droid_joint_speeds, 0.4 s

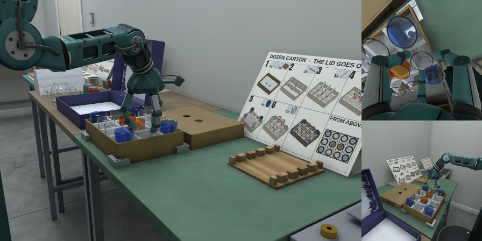R joints 1 -16 114 13 -59 159, 352 18 92, 1 0 -100, -96 -29 -1, 57, tips 0 -36 153, 32 18 152, -32 19 153. Torso joints 826. Base. Camera -221 -672 363, 69 67 -28, 70 -71 0

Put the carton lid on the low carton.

[0.01, 0.02, 0.27, -0.03, -0.29, 0.06, 0.62, 0.000, 0.000, 0.000, 0.000, 0.000, 0.000, 0.000, 0.000, 0.000, 0.000, 0.000, 0.000, 0.000]
